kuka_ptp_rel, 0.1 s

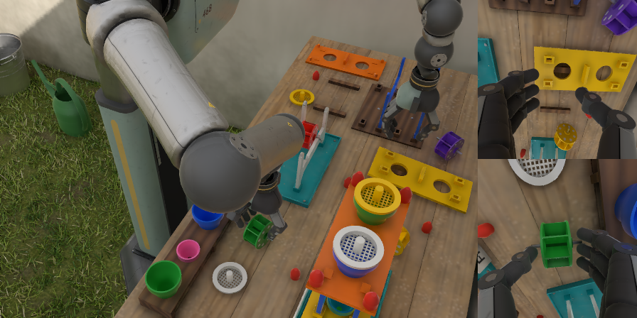R joints 83 38 -126 126 -58 -25 6, 310 -183 64, -4 0 -100, -97 24 4, 53, tips 0 -37 145, 23 34 146, 0 34 146, -23 34 146. L joints 97 27 -121 92 -62 5 -26, 544 172 144, 0 1 -100, 100 -1 0, 49, tips 0 34 145, 23 -33 147, 0 -33 147, -23 -33 147. Torso joints 770. Base. Camera 553 -768 943, -31 62 -72, 90 43 -1

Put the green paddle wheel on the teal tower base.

R: GRIP(53.3)
L: GRIP(50.4)
